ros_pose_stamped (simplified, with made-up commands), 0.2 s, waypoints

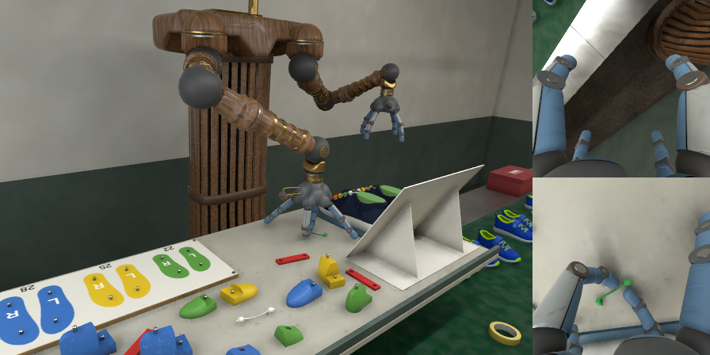R 529 -102 2, 0 0 -100, -56 83 0, 17, tips 0 -18 163, 146 0 158, 0 18 163, -146 0 157. L 267 605 220, 0 0 -100, 0 -100 0, 195, tips 0 110 179, 110 0 179, 0 -110 179, -110 0 179. Base. Camera 1336 -947 557, -74 60 -31, 62 79 4
right_pose: {position: {x: 0.5290, y: -0.1021, z: 0.0018}, orientation: {x: 0.291, y: -0.957, z: 0.000, w: 0.001}}
right_gripper: {position: 0.0167}
right_thumb: {thumb_x: 0.0000, thumb_y: -0.0182, thumb_z: 0.1626}
right_index: {index_x: 0.1459, index_y: 0.0003, index_z: 0.1576}
right_middle: {middle_x: 0.0002, middle_y: 0.0181, middle_z: 0.1627}
right_ring: {ring_x: -0.1460, ring_y: -0.0001, ring_z: 0.1574}
left_pose: {position: {x: 0.2669, y: 0.6050, z: 0.2196}, orientation: {x: 1.000, y: 0.000, z: -0.001, w: 0.001}}
left_gripper: {position: 0.1954}
left_thumb: {thumb_x: 0.0000, thumb_y: 0.1098, thumb_z: 0.1788}
left_index: {index_x: 0.1098, index_y: 0.0000, index_z: 0.1788}
left_middle: {middle_x: 0.0000, middle_y: -0.1098, middle_z: 0.1788}
left_ring: {ring_x: -0.1098, ring_y: 0.0000, ring_z: 0.1788}
base: {forward: 0.0000, left: 0.0000, turn_left: 0.000}

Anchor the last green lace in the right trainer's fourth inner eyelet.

right_gripper: {position: 0.0066}
right_thumb: {thumb_x: 0.0000, thumb_y: -0.0133, thumb_z: 0.1626}
right_index: {index_x: 0.1464, index_y: 0.0003, index_z: 0.1576}
right_middle: {middle_x: 0.0002, middle_y: 0.0132, middle_z: 0.1627}
right_ring: {ring_x: -0.1462, ring_y: -0.0002, ring_z: 0.1571}
left_pose: {position: {x: 0.2668, y: 0.6049, z: 0.2197}, orientation: {x: 1.000, y: 0.000, z: -0.001, w: 0.001}}
